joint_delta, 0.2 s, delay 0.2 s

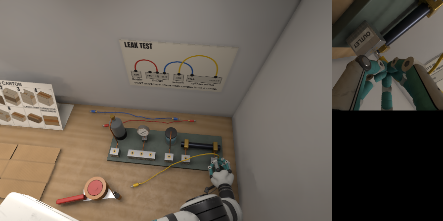R joints 51 93 67 99 61 -153, 604 -335 110, 86 30 -41, 42 5 91, 9, tips 0 -12 144, 9 -4 143, 9 8 144, -9 9 145, -9 -4 143. Torso joints 954. Base. Camera 235 -199 1069, 49 19 -85, 37 -93 0

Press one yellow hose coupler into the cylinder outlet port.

R501509490499500501491t500503499i496502498m494496496r506494496l503501498 B500500500
